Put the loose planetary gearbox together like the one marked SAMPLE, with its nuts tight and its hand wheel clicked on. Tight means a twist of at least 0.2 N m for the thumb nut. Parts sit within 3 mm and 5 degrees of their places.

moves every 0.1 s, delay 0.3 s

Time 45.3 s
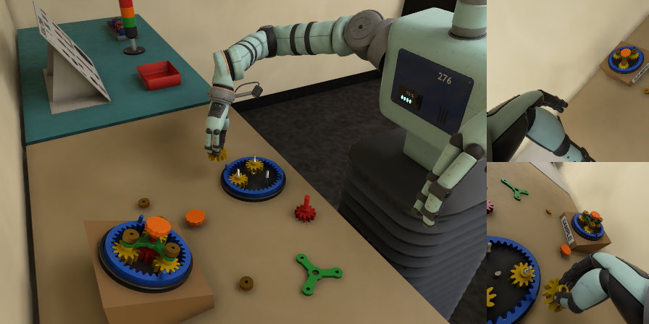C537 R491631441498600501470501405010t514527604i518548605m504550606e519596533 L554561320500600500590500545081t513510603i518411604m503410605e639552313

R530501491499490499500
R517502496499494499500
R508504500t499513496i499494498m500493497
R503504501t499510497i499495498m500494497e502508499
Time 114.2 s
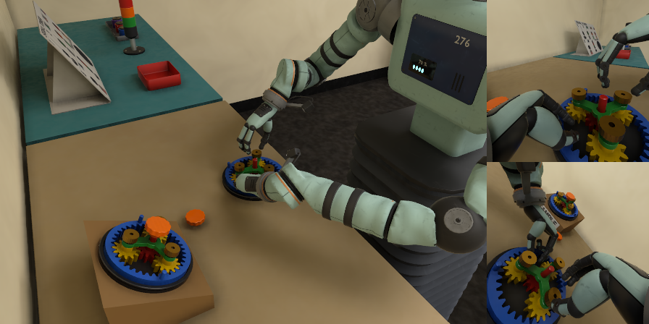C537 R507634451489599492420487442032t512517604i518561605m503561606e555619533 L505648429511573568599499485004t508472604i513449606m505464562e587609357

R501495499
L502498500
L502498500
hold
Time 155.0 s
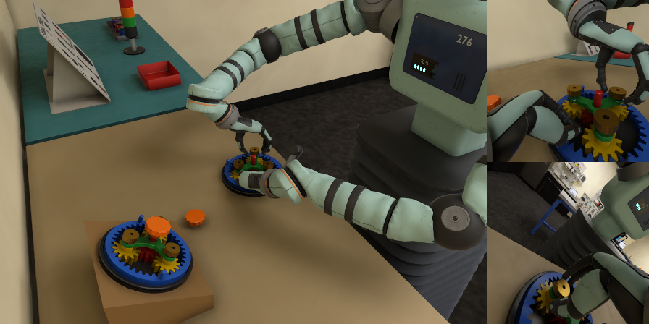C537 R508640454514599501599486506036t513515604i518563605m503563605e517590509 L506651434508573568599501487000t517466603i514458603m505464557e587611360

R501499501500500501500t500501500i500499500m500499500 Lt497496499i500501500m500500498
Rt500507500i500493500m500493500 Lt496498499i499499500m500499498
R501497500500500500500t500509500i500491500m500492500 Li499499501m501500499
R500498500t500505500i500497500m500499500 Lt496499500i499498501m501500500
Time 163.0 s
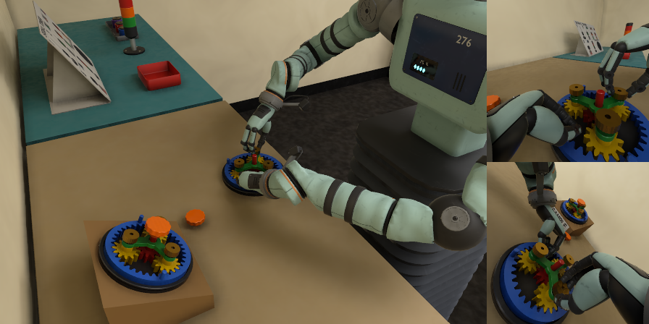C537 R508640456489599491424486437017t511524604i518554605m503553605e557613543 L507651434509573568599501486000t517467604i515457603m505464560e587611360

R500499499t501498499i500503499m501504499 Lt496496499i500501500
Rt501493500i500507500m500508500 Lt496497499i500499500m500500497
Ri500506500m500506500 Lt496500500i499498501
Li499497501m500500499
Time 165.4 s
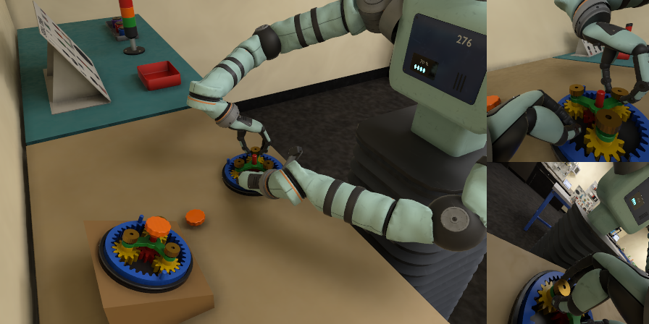C537 R508640455513599499598487488023t513521604i518557606m504555605e518590514 L506651434509573568599501486000t517467604i515459603m505463555e587611360

R501500501500553501500t501514496i499490497m500496499 Lt496500500i499497501m500500501
R501499501500554501500m500496499e535506545 Lt496501500i499496502m500500503
R501499501499553500500i499491497 Li499495502m500500504
R502500500499551501500m500497499 Lt496501501
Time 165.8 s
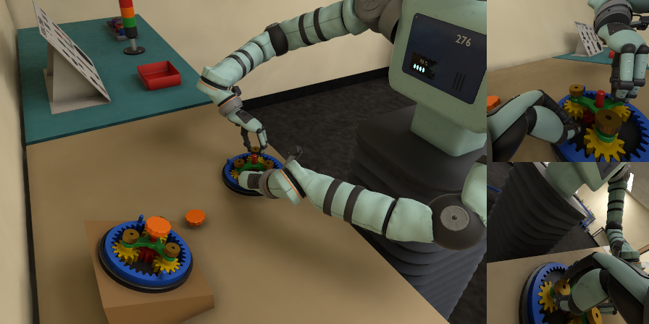C537 R508641455509599492571488431019t512524604i518555605m504555605e525593528 L506651434509573568599501486000t517466603i515459603m505463554e587611360

R502500500499547501500i500492498e525496525 Lt496502501i499495502m500500503
R502500499499542500500 Lm500500503
R503500498499540500500t503509498e524521506
R503499498499542501500i499492498 Lm500500502
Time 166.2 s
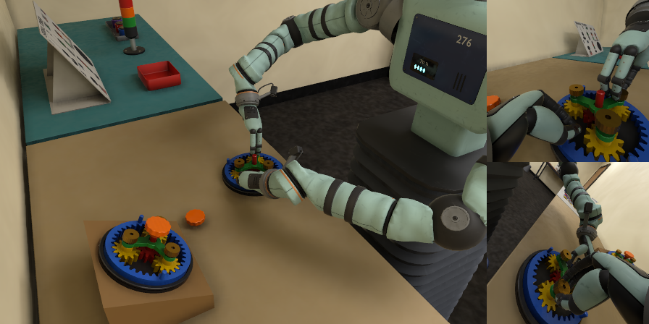C537 R508641456498599489493489401014t511527603i518554605m503553604e541592548 L507651434509573568599501486000t517466604i515458603m505463558e587611360

R501499498499543501500t503507499i500495499e532550484 L502509501i499495501
R500498498499537501500t501502499i500499499m500499500
R500496498500522501500t500500499i500501500m500501500 Lm500500501
R500493498501490501500t501500499i500501500m500502500 Lm500500501
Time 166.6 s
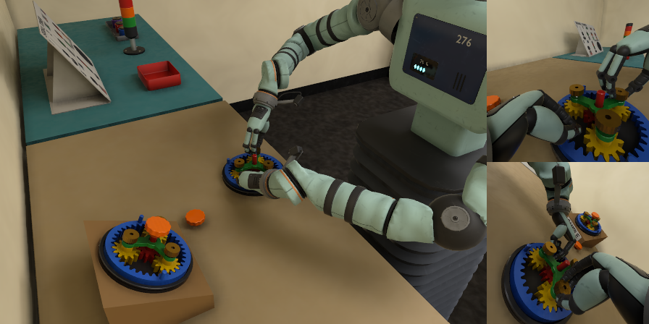C537 R508641456492599491436488424014t510526603i518553605m503552604e553606546 L507651434509573568599501486000t517467604i515457604m505464560e587611360

R500490499501463500500t501500500i500502500m500502500
R498492501500456499500t502501500i500502500m500502500e468445520 Lt496501500i499497501
R497496501499459499500t502497500i500506500m500506500e472456508 Li499498501m500499500
R496498500499461499500t502493500i500507500m500507500e476471498 Lt496500500m500500499
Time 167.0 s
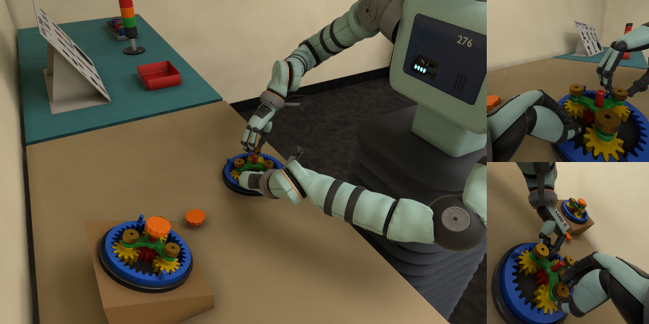C537 R509639455491599492436488424021t509522604i518555605m503555605e554609545 L507651434509573568599501486000t517466604i515457603m505464560e587611360

R496498500500461499500t502491500e479488488 Lt496498500i499499501
R497499500500455499500t501496501m500503501e478501479 Lt496497499i499500500m500500498
R499501499500450499500m500502501 Lm500500498
R499505498500448499500 Lt496499499i499498501m500500498
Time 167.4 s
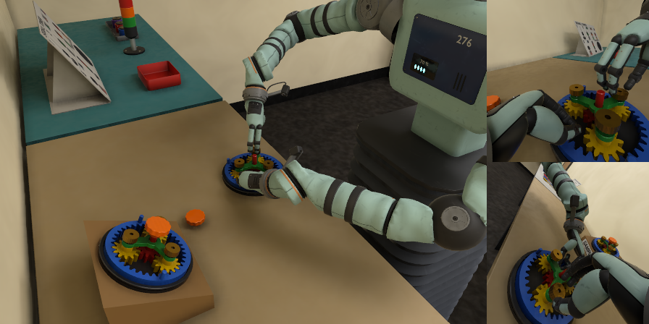C537 R508637456499599488500488401032t512517604i518562605m503561604e539589548 L507651434509573568599501486000t517467604i515457603m505464560e587611360

R499508497500447499500t500504500i500497500m500497500
R500505497500446499500t500509500i500492500m500491500
R501501498501447499500t500506500i500490500m500495500 Lt496497499i500499501
R501499498501447500500t500505500i500495500m500494500 Lt496496499m500499499
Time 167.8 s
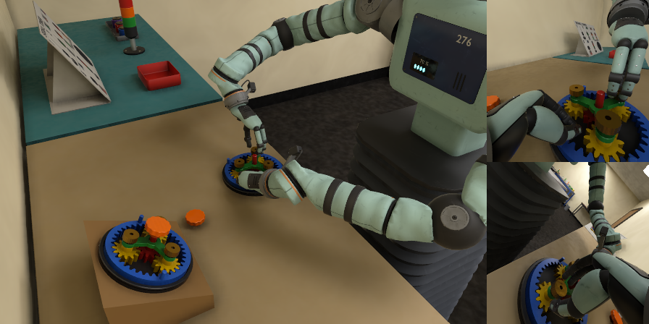C537 R508640455508599490569487429034t512516605i518562605m503562605e527592532 L506651434509573568599501486000t517467604i514458603m505464558e587611360

R500499498501454500500t500504500i499501500m500496500 Lm500499498
R499499498501482500500t501503499i499497499m500499499
R500499500501512500500t501507498i499492498m500499499 Lt496498499i499497501m501500500
R501499502501534501500t501507498i500490498m500498499 Lt496499499i499496501
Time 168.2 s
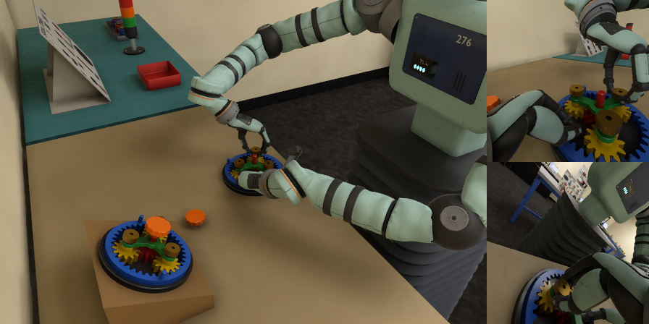C537 R508640455514599498599486496021t512523605i518558606m503555606e517589513 L506651434509573568599501486000t517467604i515458603m505463557e587611360

R501499503501547501500t501506499i500493499m500499500 Lt496500500m501501502
R501499502500552500500t502507498
R500499501499553500500t503509497i499493498m500499499 Lt496495499i499500501
R501499501499554500500t504511497 Lt497491497i501504499m500500499
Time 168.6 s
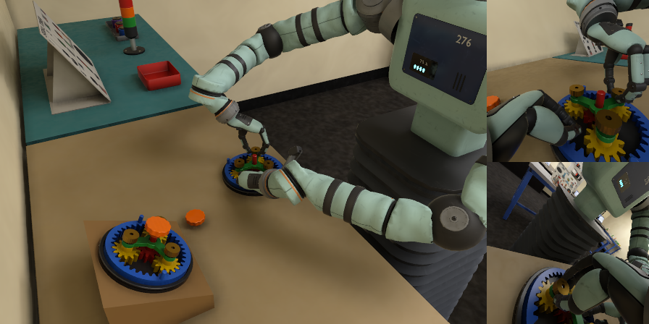C537 R508640455512599496592488464019t512524604i518557606m503554605e519590518 L506651434509573568599501486000t517467604i515458603m505463557e587611360

R502499501499553500500t504512497i499492497m500498499e533499541 Li501505498m500500498
R502499500500550501500 L503509500t497494498i500502499m500500497
R502499500500547501500t503513497i500490498m501498500e524496525 Lt496496499i499500500
R503499499498543501500 Lt496498499i499498501m500500498
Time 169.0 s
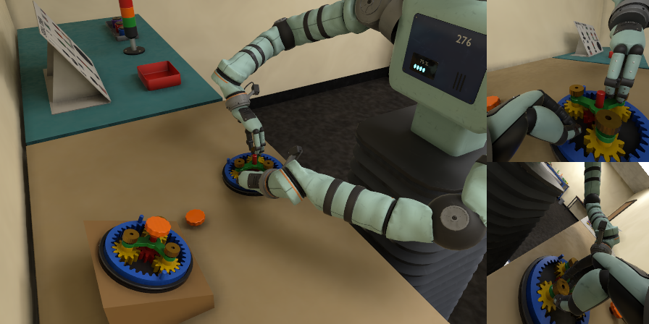C537 R508640455503599489528488405018t512524604i518556605m503553604e535592543 L506651434509573568599501486000t517467604i515459603m505463557e587611360

R504500498498540501500m500498500e525522507 Lt496500500i499497501m500499500
R504499497499541500500t502510497i499491497m500497499e529542495 Lt496501500i499496501m500500502
R502499497500543500500t503508498i499494498m500497499 Lt496502501i499495502m500500503
R501498497500537501500t502503500i500498500m500499500 Lt496500500i499497502
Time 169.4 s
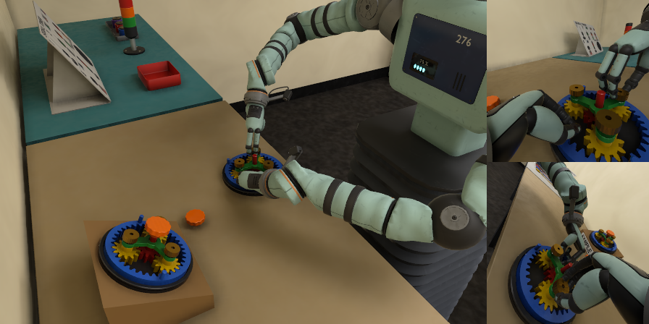C537 R508641456495599489463488408014t511527604i518554605m504553605e545594550 L506651434509573568599501486000t517466603i515459603m505463555e587611360

R501498497499526502500t502499500i500502500m500502500 Lt496496499i500501500m500500501
R500499498500514501500t502498500i500504500m500504500 Lm500500499
Rt502498500i500505500m500504500 Lt496498499i499499500
Rt502498500i500505500m500504500 Lt496500500i499498501
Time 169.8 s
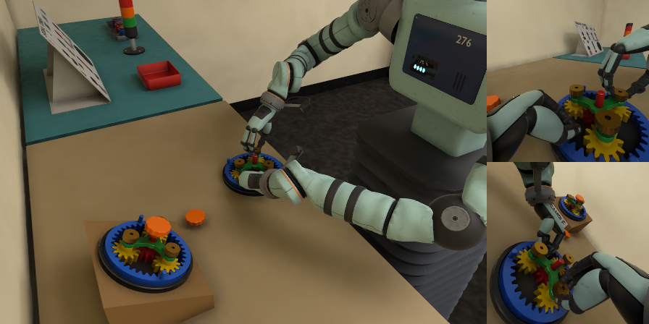C537 R508640456489599492422487439015t509525604i518553605m503552604e555612543 L507651434509573568599501486000t517466604i515458603m505463557e587611360

Rt501494500i500507500m500507500 Lt496501500i499497501
Rt502492500m500507501 Lt496502500m500500501
R500499500500496500500 Li499496502m500500502
R501495500500478500500t501497500 Lt496500500i499497501
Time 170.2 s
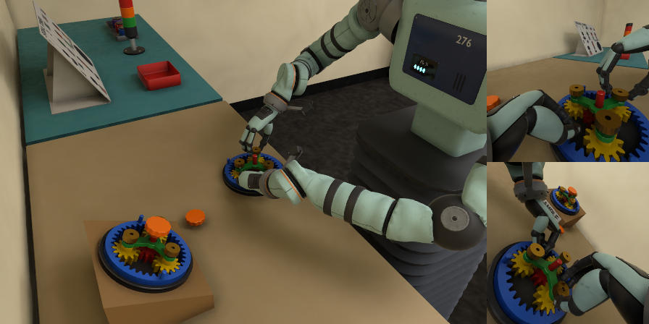C537 R508640456489599493420487442023t511522604i518558605m503557604e556613541 L506651434509573568599501486000t517465603i515458603m505463556e587611360

R501491500500460499500 Lt497495499i500501500m500500501
R500492501500456499500e470443520 Lt497493498i500504499m500499498
R498495501499459499500e474454509 Lm501500497
R497498501499462499500e477469499 Lt497495498i500502499
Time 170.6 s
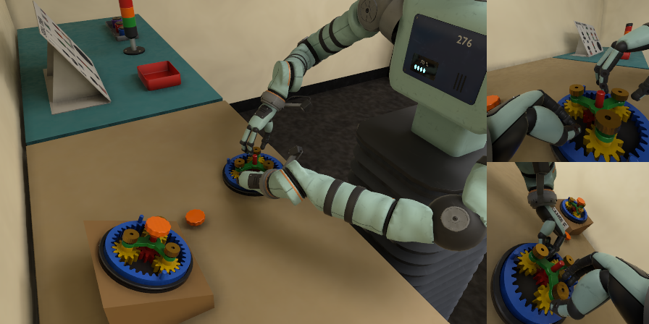C537 R509639455492599491442488419035t513515604i518563605m503563605e549601548 L507651434509573568599501486000t517466603i515458603m505464558e587611360

R497499500500463499500 Lt497497499i500499500m500500498
R498499499500458499500 Lt496500500i499497501
R499499499499451499500 Lt496501500m500499500
R499503498499447499500 Lt496499500m500500501
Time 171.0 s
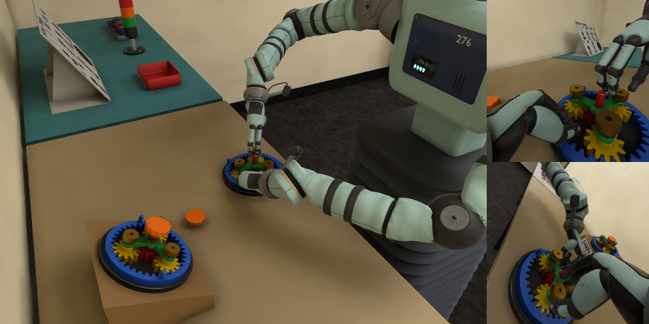C537 R508638456499599488497488401035t513515604i518563605m503563605e539587548 L506651434509573568599501486000t517465603i515459603m505463555e587611360

R499508498500446499500t500503500i500498500m500497500 Li499498501
R500506498500446499500t500508500i500492500m500491500 Lt496497499i500500501
R501500497500446499500t500502500i500498500m500499500 Lm500499500
R500498497501446500500t500506499i499497499m500498499 Lt496498499i500499501
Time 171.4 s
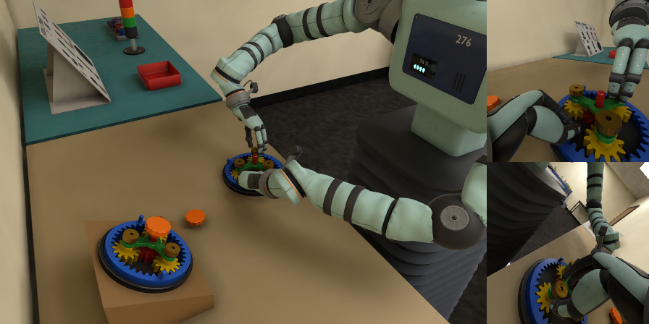C537 R508640455508599490567487427034t513516604i518563605m503562605e527591533 L506651434509573568599501486000t517465603i515459603m505463555e587611360

R500498498501452501500t500502500i500497500m500496500 Lt496500500i499497501
R500499499501479500500t500503500m500495500 Lt496501500i499496501m500500502
R500499500501509500500i500502500m500495500 Li499495502m500501503
R501500502501533500500t500499500i500499500m500499500 Lt496502501
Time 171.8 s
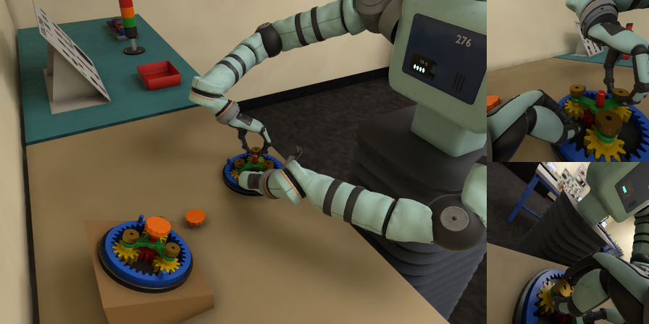C537 R509641455513599497598486487025t513521604i518558605m503558605e518589518 L506651434509572568599501486000t517466603i515459603m505462555e587611360

R501500502500547500500t501505499i500495499m500498499 Lt496499500i499498501m500500502
R500500502500553500500t502511498i500492499m500497499 Lt496498500i499498501m500500501
R501499501500555500500t502514497i499491498m500496498 Lt496499500i499497501
R501499501500555500500t502512497m500495498e534502546 Lt496500500i499496501
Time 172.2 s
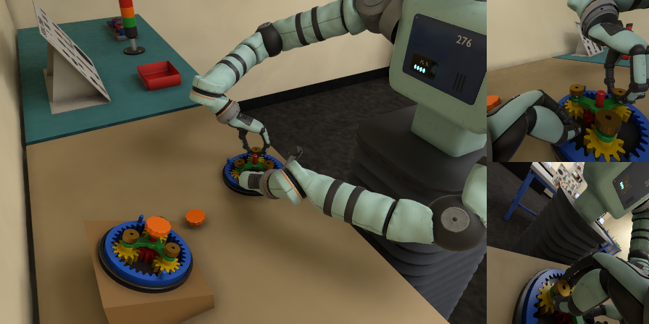C537 R509641455513599495593487465023t512521604i518558605m503554605e519589518 L507651434509572568599501486000t517466604i515458603m505464557e587611360

R501500500499554500500t503513497i499491498m501494498 Lt496501500
R501500500499550501500 Li499496502m500500501
R501500500500546501500e521493524
R502499499499541500500i499492497 Lt496499500i499498501
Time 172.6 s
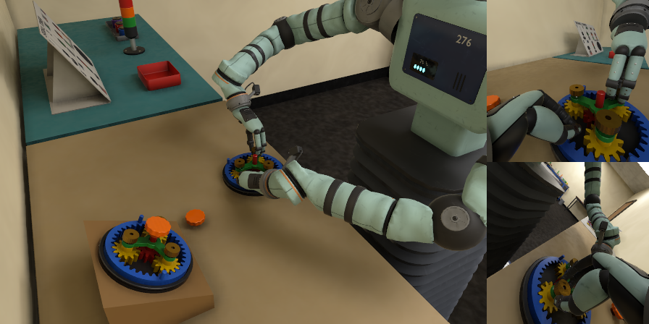C537 R508641455504599489527488405015t511525604i518554605m503552604e535591543 L507651434509573568599501486000t517466604i515458603m505464558e587611360

R503499498498538500500t506511497m500495498e522519508 Lt496499500
R504500498499541500500t504511497i500492498m500498500 Lt496500500i499497501
R502499498500544501500t504508498i500495499m500499500 Li499496501
R501498498499538501500t504502500i500498500m500499500 Lt495501500
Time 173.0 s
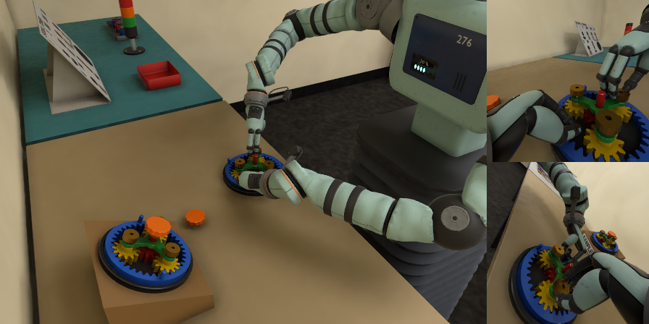C537 R508641456497599489472488405011t510527603i517552605m504549604e541589549 L507651434509573568599501486000t517466604i515458603m505464558e587611360

R501498498499527501500t504499500i499500499m500500499 Lt495502500i499495502m501500501
R501498498500515501500t504498501i499501500m500502500 Lt495500500i499496502
Rt505498501i500502500m500503500 Lt496497499i500500501
Rt505499500i500502500m500503500 Lt496495499i500501500m500499498
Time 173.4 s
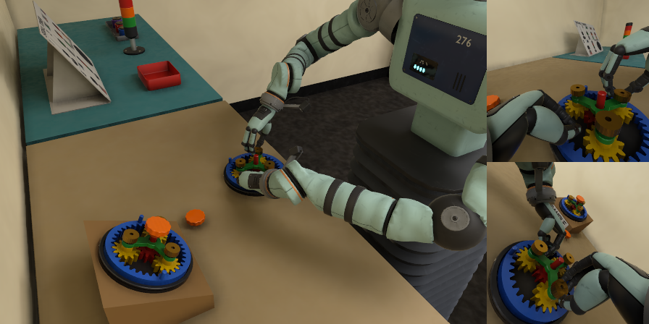C537 R508641456490599492423487438012t505526603i518553605m504549604e554609544 L507651434509573568599501486000t518466604i515458603m505464559e587611360

Rt505496500i500506500m500508500 Lt496497499i500499500m500500498
Rt506492500i500508500m500510501 Lt495499500i499497501m500500498
Rt507491500m500509501 Lm500500499
Rt506493500m500506501 Lt495500500i499496502
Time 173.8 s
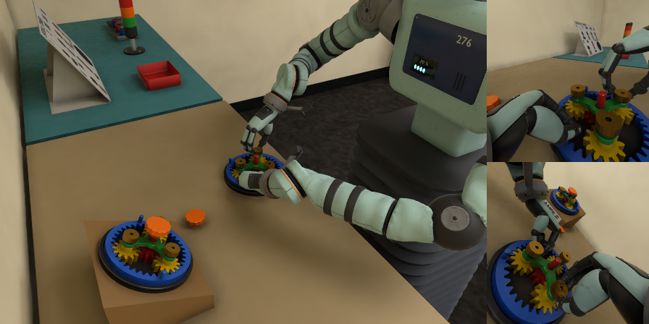C537 R508640456489599492420487442021t507522604i517556605m504553604e555611543 L507651434509573568599501486000t518466604i515459603m505463558e587611360

Rt502498501 Lt495501500m500500501
R501497499501490499500t499501501 Lt495502500i499495502m500500502
R503492498502469498500e478462518 Li499494502
R503490498502454498500e468444520 Lm500500502
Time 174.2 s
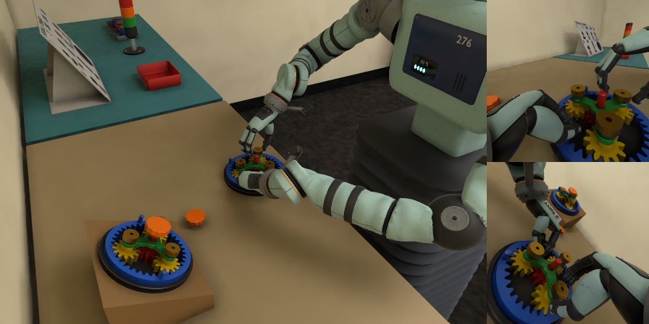C537 R508640456489599492420487442037t514513604i518563605m504563605e554611543 L507651434509573568599501486000t518466604i515459603m505463557e587611360

R500493500502450498500e465442511 Lm500500502
R498496501503450498500e468457498 Li499495502
R497497500502450499500e473480486 Lt496499500i499497501
R498497499502449499500 Lt496497499i499499500m500499499
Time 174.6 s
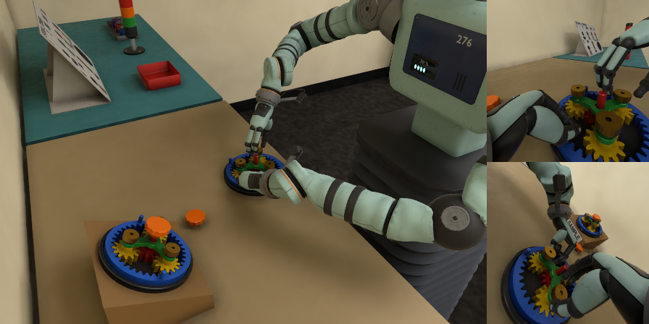C537 R510638455496600492467492406036t513515605i518563605m504563605e542591549 L507651434509573568599501486000t517467603i515458603m505464559e587611360

R500497498502448499500 Lm500499498
R500501497502448500500
R500506498502448501500 Lt496495499i500502500m500500498
R500508499503449502500 Lt497491497i501505498m501500497
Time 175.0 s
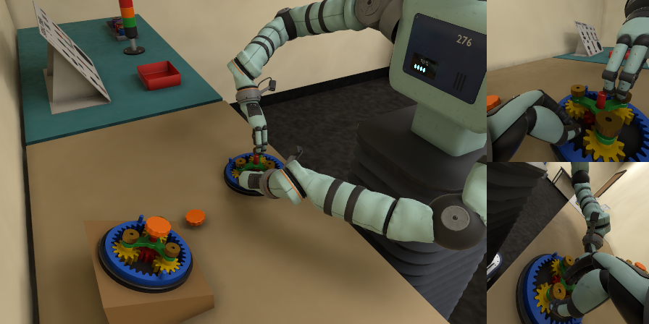C537 R510637455501600495541495409035t513515605i518563605m504563605e531587540 L507651434509573568599501486000t517466603i515458603m505463558e587611360

R500504499502449503500 Li501505498
R501499499502458502500t500506500i500496500m500495500 Lt496495498i500502499
R501498499502478501500t500511500i500490500m500490500 Lt496497499i500499501m500500498
R501500500t500512500i500489500m500489500 Lt496499499i500498501
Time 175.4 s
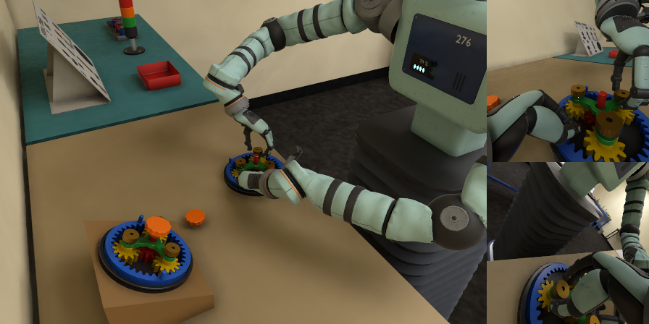C537 R510641455500600498593499464035t513515605i518563605m504563605e521589524 L506651434509573568599501486000t518465603i515459603m505463556e587611360

Rt500506499i500497500m500498500 Li499497501m500500499
Rt501517494i500491497m500496498 Lt496500500i499497501m500500501
Rt503526489i499485494m500493497 Lt496499500i499498501m500500502
R501499499500505500500t503527488i499484494m500492497 Lt496495499i500502500
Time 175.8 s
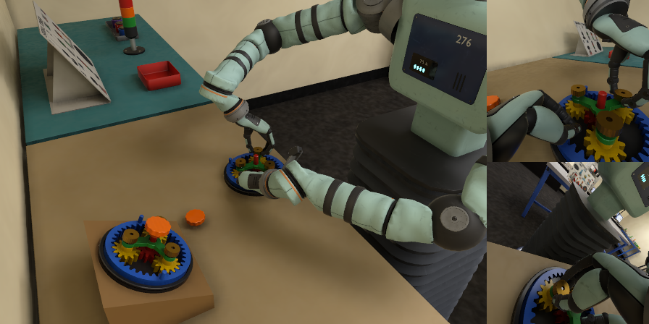C537 R510640455500600500598500482018t513524605i518555605m504554605e518588519 L506651434509573568599501486000t518465603i515459603m505463554e587611360

R501499499500517500500i499484494m500492497 Lt497491497i501506498m501500500
R501499499500529500500 Lt496493497i500504498m500500498
R501499500500537500500t503519493i499487496m500495498 Lt496496499i500501500
R500499499500538500500t505520492m501494498 L503509501t496499500i500498501
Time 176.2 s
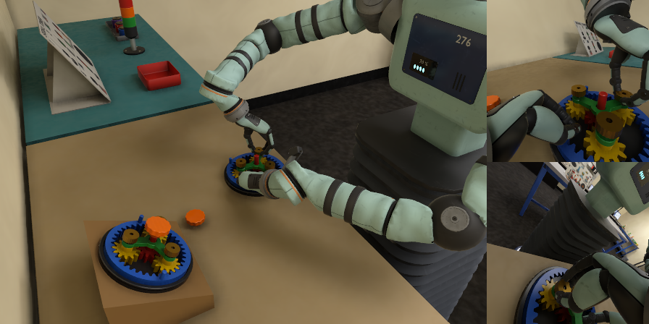C537 R510641455500600500596500471011t513529603i518553604m503552604e520588522 L506651434509573568599501486000t517464603i515459603m505463556e587611360

R499499499500532501500t505521492i499485495m501493498 Lt496500500i500497501
R499499499499521501500t503511496i499492497m500496498 Lt495501500i499496501m500500502
R499498499499510500500t501499500i500501500m500499500 Lt495502500
Rt502497500i499503500m500501500 Lm500500503
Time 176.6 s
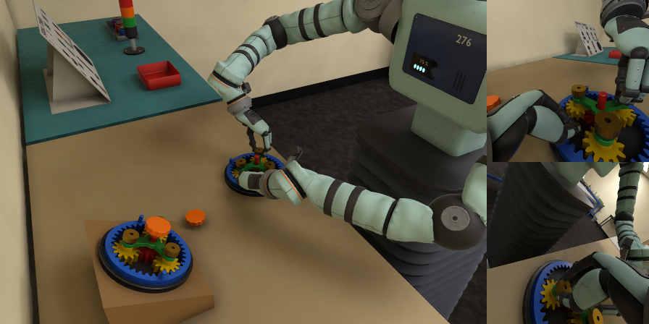C537 R510641455499600501568501427010t509530603i519552605m503552605e526588533 L507651434509573568599501486000t518465603i515459603m505463554e587611360

Rt502497500i499503500m500501500 Lt496498500i500500501
R498498498500491500500t502497500i499504500m500501499 Lt496494498i500504499m500500501
R499499498501471500500t501497500i499503500m500502499 Lt497490496i501507497m501500499
R500500499501457500500t501491501i499508500m500508500 Lt496493497i500504498m501499498
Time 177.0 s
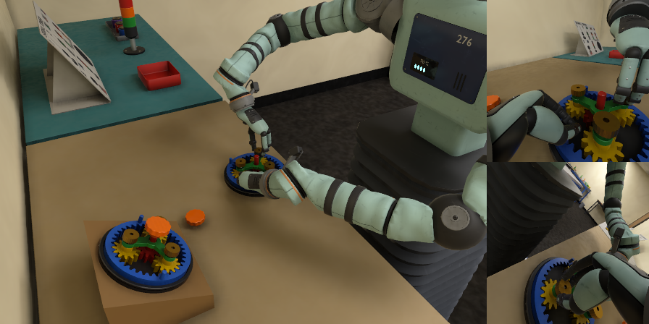C537 R510640455499600500561500421016t510526603i519555605m503554605e527588535 L507651434509573568599501486000t518466603i515458603m505463556e587611360

R500499499500453500500t501491501i499510500m500510501 Lt496496499i500501500
R500498500500461500500t502503501i500501500m501502501 Lt496497499m500499498
R501499500500480500500t502505500i500501500m501501500 Li500500501m500500499
R501500500501494500500t501506500i500501500 L503508500t496497499i500499501
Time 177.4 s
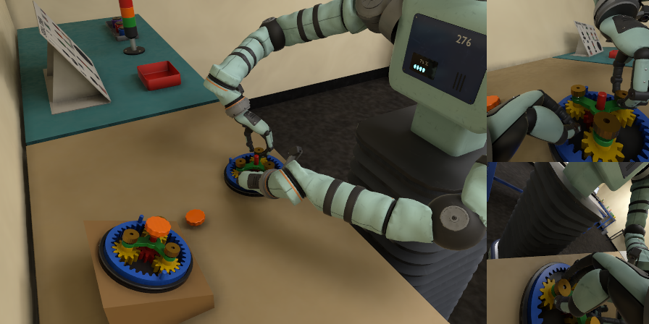C537 R510641455499600500590501457027t511521604i518561605m503559604e522588527 L506651434509573568599501486000t517465603i515459603m505463555e587611360

R501500501501499500500t501504500i500502500m500501500 Lt495499499i499497501m500501501
R500499500t501502500i500498500m500499500 Lt496500500i499496501m500501502
Rt502513496i500489498m500495499 Lt496501500m500501503
R500499500500506500500t503522491i499483496m500491498 Lt496500500i499497501m500500503
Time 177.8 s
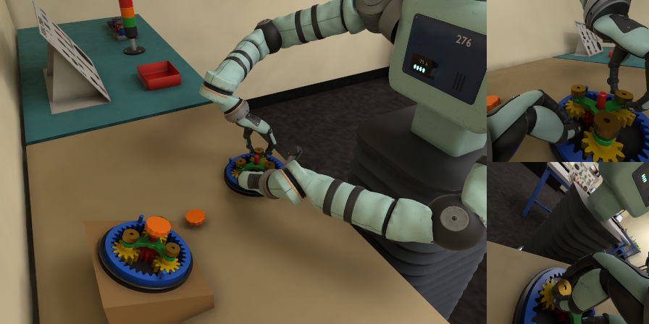C537 R510641455500600500598500483027t512524604i518564605m504562605e518588519 L506651434509573568599501486000t518465603i515459603m505463554e587611360

R501499500500517500500t503526488i499483495m500491497 L502509500t496496499i500502500m500500502
R502499500500528500500t503526489i499484496m500492498e512506520 Lt497493498i501505499m500499500
R501498499500537500500t502523490m500492498 Lt497492497i501505498m500499498
R500498499500538500500i500486496 L503508501t496495498i500502499
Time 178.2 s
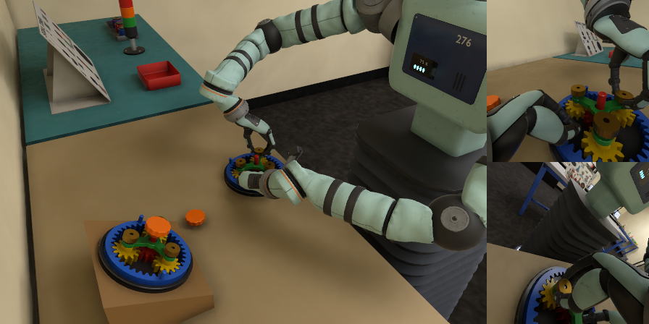C537 R510641455499600500597501475015t514529603i518557604m504557604e519588520 L506651434509573568599501486000t517466603i515458603m505464556e587611360

R500498498499532500500m500492497 Lt496498499i499499500m501499498
R499498497499522500500t503512496i499492498m500496499 Lt496500500i499498501
Rt501498500i499500500m501502500 L502509500t495506502i498492503m500501505
R500499499500500500500t502496501i499501500m500503500 Lt494507502i498491503m500501506
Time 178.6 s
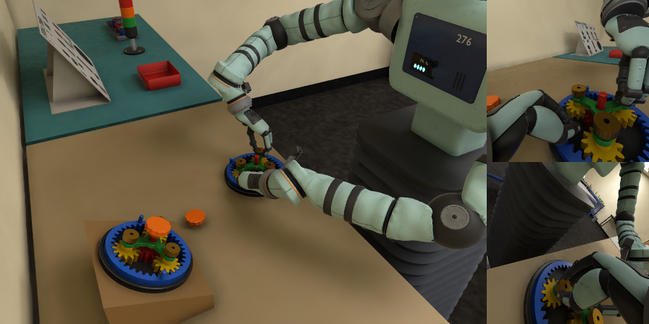C537 R510640455500600501568501427010t511532602i519555604m503554604e526589533 L507651434509573568599501486000t517464603i515459603m505463554e587611360

Rt502496500i499501500m500503500 Lt493507502i498489503m500501507
Rt501496500i499502500m500503500 Lt492507502i497488504m500500505
Rt501496500i499503500m500503500 Lt491507501i497488503m500499506
Rt501492501i499507500m500506500 Li497488503m500499506
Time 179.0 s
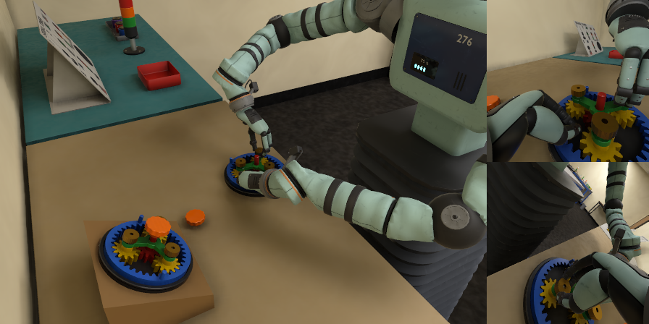C537 R510640455500600501563501422017t511528603i519557605m503557604e527589534 L507651434509573568599501486000t517467604i515457604m505464559e587611360

Rt501492501i500505500m500505501 Lt490508501i497486503m500498505
R499499499t501493501i500502500m500502501 L502510500i497488503m500499503
R498499499500502500500 Li497487503m500498503
R498499499t500497500 L502509500t490507501i497488502
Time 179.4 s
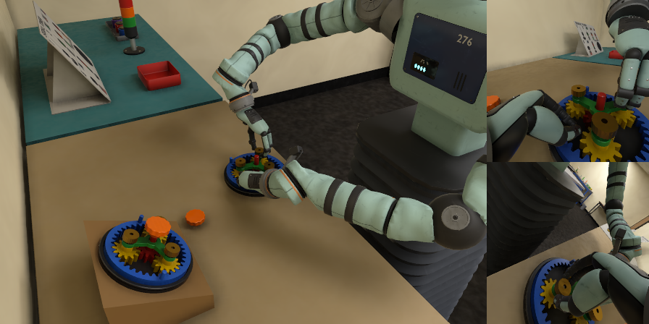C537 R510640455500600501563501422028t512522604i518562605m503562604e527589534 L507651434509572568599501486000t516467604i514456604m505464563e587611360

R499499500500501500500t500498500 Lt489508501i497487502m500499501
R500499500500493500500
R500499500500474500500 Lt488508501m499500500
R499499499500459500500 Li497487503
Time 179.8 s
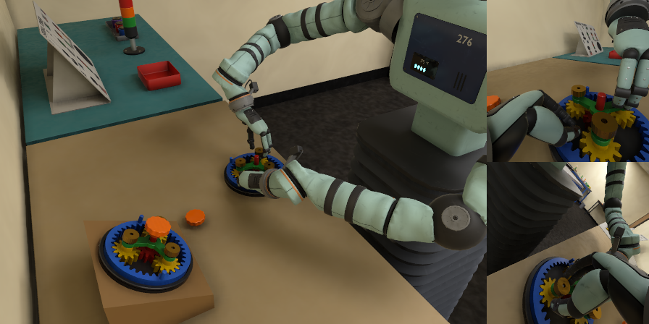C537 R510640455500600501562501421034t512516604i518563605m503563605e527589534 L507651434509572568599501486000t515468604i514453605m505463565e587611360

R499499499500453500500 L501509500i498490502m500500499
R499499499500459500500t500504500i500496500m500495500 Lt489508501m500500498
R499499499500478500500t500510500i500491500m500490500 Lt489508501
Rt500512500i500489500m500489500 Lt488508501m500501498
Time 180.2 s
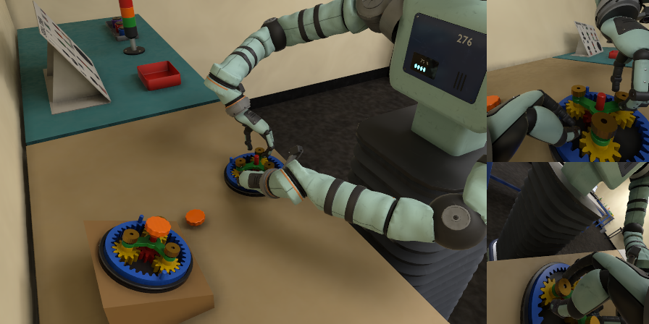C537 R510640455499600500589500455035t512516604i518563605m503563605e523589527 L507650434509572568599501486000t514468604i513452605m505463565e587611360

Rt501503499i500498499m500500499 L502508501
R498500501t501509497i499494498m501499498 Lt487509501
Rt502518492i499487495m501495496 Lt487510500i497490502
R498499501500505500500t503521492i499484495m500492497 Lt487511500
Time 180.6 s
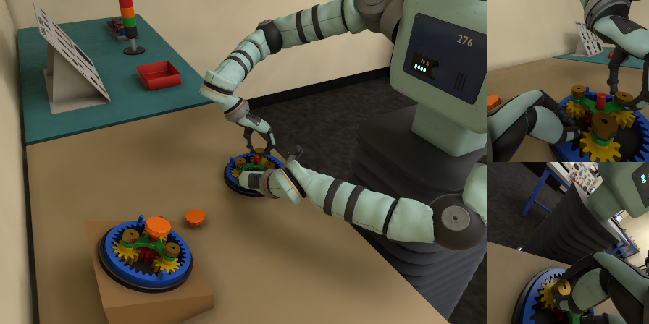C537 R511640455500600499598500482021t512524604i518558606m503556606e519588519 L507650434509572569599500486000t515468604i513451605m505463563e587610360

R499499501500516500500t503521492i499481494m500490497
R499499501500527501500t503521492i499480494m500489497 L502509500t486510500
R499499501500536501500 Lm500500501
R499499500500539500500t506521491 Lt486510500
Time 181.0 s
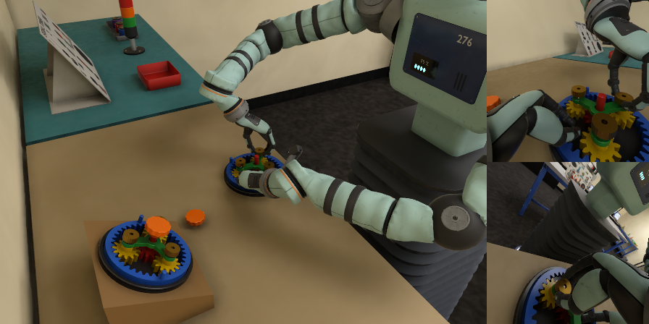C537 R510640455500600499596500472018t512527603i518559605m503557605e520588522 L507650434509572569599500486000t514469604i513452605m505464562e587610360

R498499500500533500500
R497499499499524500500t506514496i499489497m501494498
R497498499499513500500t500501500i499500500m501500500
Rt499498500i500502500m500502500 Lt486511501i498492502
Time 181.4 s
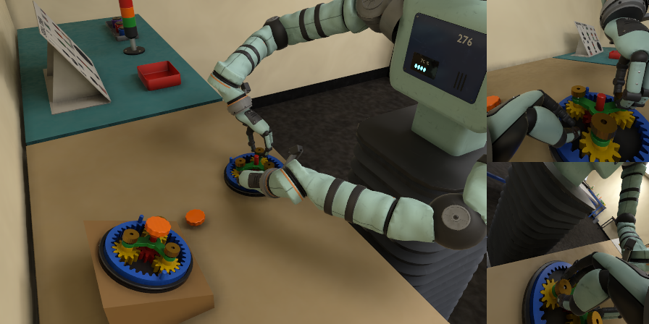C537 R510640455499600501570501429014t509529602i518556605m503555605e526589532 L507650434509572568599501487000t513469604i513450606m505464563e587610360

Rt499498500i500502500m499502500 L502510500
Rt499497500i500501500m499502500
Rt499497500i500502500m500503500 L502509500
Rt501492501i499505500m500505500
